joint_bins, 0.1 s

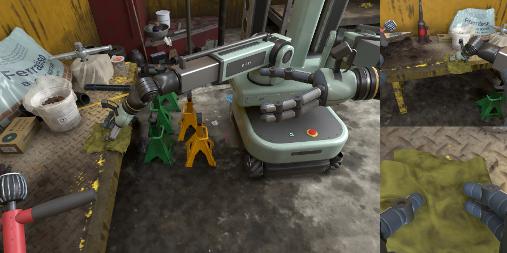R joints 60 93 131 -28 -57 123, 310 -820 470, -6 -70 -71, -99 -3 11, 45, tips 0 -32 145, 12 29 146, -12 32 146. L joints -29 106 244 76 -81 19, 540 -370 759, -27 -95 -18, -96 28 0, 126, tips 0 75 145, 12 -74 147, -12 -74 147. Torso joints 106. Camera 916 -546 1024, -73 3 -68, 8 100 -4

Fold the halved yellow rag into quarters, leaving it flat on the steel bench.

128 132 129 129 125 126 88 128 128 128 128 128 128 128 128 128 128 128 128 128 128 128 255 128 128 128 128 128 128 128 128 128 128
